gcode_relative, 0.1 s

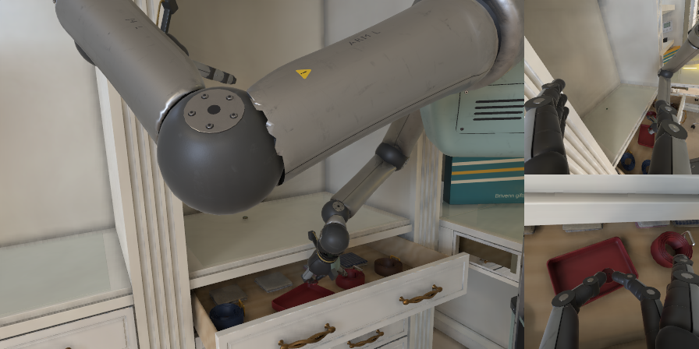R 387 -297 97, 31 -54 -78, -74 -65 16, 7, tips 0 -16 145, 23 90 139, 0 8 146, -23 90 139. L 550 57 703, -4 -100 -8, -93 7 -37, 126, tips 0 76 145, 23 -74 147, 0 -74 147, -23 -74 147. Camera 190 712 627, 33 -92 -19, -94 -33 -4

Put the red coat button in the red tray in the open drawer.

T1 G91 G1 X0.9 Y-1.4 Z-4.6 A0.0 B0.5 C-0.1 S0.0
T1 M100 (thumb) 0.0 1.0 0.0
T1 M100 (index) 0.0 3.3 -2.0
T1 M100 (middle) 0.0 -1.1 -0.1
T1 M100 (ring) 0.0 3.3 -2.0
